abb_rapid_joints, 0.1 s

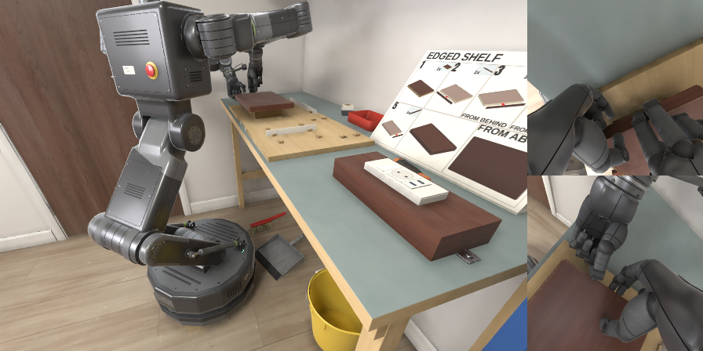R joints 102 26 -104 90 -85 70 -161, 479 -80 941, -32 -30 -90, 65 62 -44, 43, tips 15 18 124, 23 76 126, 6 76 125, -10 40 66, -22 39 60. L joints 75 23 -80 74 113 -76 101, 457 -36 917, -52 -83 -21, -14 -16 98, 13, tips 18 -27 107, 17 -67 108, 6 -43 74, -10 -41 66, -22 -40 59. Torso joints 288. Base. Camera -607 -680 1147, 77 40 -49, 45 -89 -3
T_ROB_R: MoveAbsJ [102.1,26.1,-104.5,89.5,-84.7,69.7,-161.1], vmax, fine, tool0;
T_ROB_R: g_MoveTo 43.0;
T_ROB_R: Set_thumb [14.8,17.9,124.4];
T_ROB_R: Set_index [23.3,75.9,125.7];
T_ROB_R: Set_middle [6.3,75.9,125.2];
T_ROB_R: Set_ring [-9.7,40.2,66.3];
T_ROB_R: Set_little [-21.5,38.8,59.6];
T_ROB_L: MoveAbsJ [74.8,23.3,-80.2,74.0,113.4,-75.9,100.6], vmax, fine, tool0;
T_ROB_L: g_MoveTo 12.8;
T_ROB_L: Set_thumb [17.7,-27.0,106.7];
T_ROB_L: Set_index [17.4,-66.6,107.6];
T_ROB_L: Set_middle [5.8,-43.1,73.9];
T_ROB_L: Set_ring [-9.9,-40.8,65.7];
T_ROB_L: Set_little [-21.5,-39.7,58.8];
Set_torso [288.5];
Set_base [0.0,0.0,0.0];

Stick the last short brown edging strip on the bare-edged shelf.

T_ROB_R: MoveAbsJ [102.1,25.6,-104.6,88.7,-83.7,71.2,-161.6], vmax, fine, tool0;
T_ROB_R: g_MoveTo 41.2;
T_ROB_R: Set_thumb [14.6,18.2,124.4];
T_ROB_R: Set_index [23.6,73.3,125.1];
T_ROB_R: Set_middle [6.2,74.5,125.2];
T_ROB_R: Set_ring [-9.8,40.3,65.8];
T_ROB_R: Set_little [-21.4,38.8,59.7];
T_ROB_L: MoveAbsJ [74.8,23.4,-80.2,74.2,113.3,-75.8,100.7], vmax, fine, tool0;
T_ROB_L: g_MoveTo 13.2;
T_ROB_L: Set_thumb [17.7,-27.4,107.6];
T_ROB_L: Set_index [17.4,-66.4,107.5];
T_ROB_L: Set_middle [5.7,-43.6,73.5];
T_ROB_L: Set_ring [-9.9,-40.8,65.8];
T_ROB_L: Set_little [-21.2,-39.2,59.6];
